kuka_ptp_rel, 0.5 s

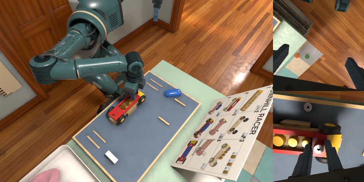R joints 25 103 -25 123 -80 84 -143, 316 -415 93, 0 0 -100, 18 98 0, 25. L joints 110 10 -72 94 -68 109 -89, 352 -15 272, 0 0 -100, 0 100 0, 110. Torso joints 269. Base. Camera 420 -870 758, -12 58 -81, 98 20 0

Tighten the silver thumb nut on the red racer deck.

R: PTP_REL {A1 -0.02, A2 0.05, A3 0.09, A4 0.00, A5 0.08, A6 0.00, A7 0.81}
R: GRIP(11.0)
